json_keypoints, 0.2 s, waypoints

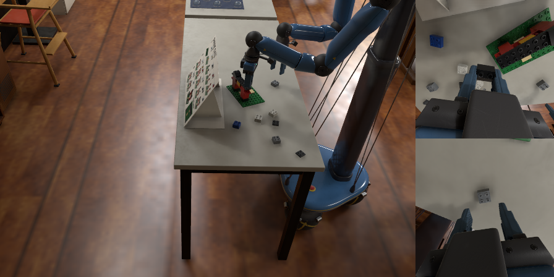R 343 -135 100, 0 0 -100, 65 -76 0, 52. L 521 75 156, 0 0 -100, -34 -94 0, 31. Base. Camera 777 1619 1203, -4 -74 -67, -100 2 4
{"right": {"points": [342.8, -134.7, 219.7, 318.9, -107.1, 99.8, 366.1, -162.0, 99.6]}, "left": {"points": [520.5, 74.8, 275.9, 512.0, 51.1, 155.8, 529.3, 98.7, 155.9]}, "base": [0.0, 0.0, 0.000]}

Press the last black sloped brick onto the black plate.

{"right": {"points": [342.9, -134.7, 219.7, 319.0, -107.1, 99.7, 366.2, -162.0, 99.6]}, "left": {"points": [519.9, 69.4, 277.7, 518.0, 59.6, 157.6, 521.9, 79.5, 157.7]}}
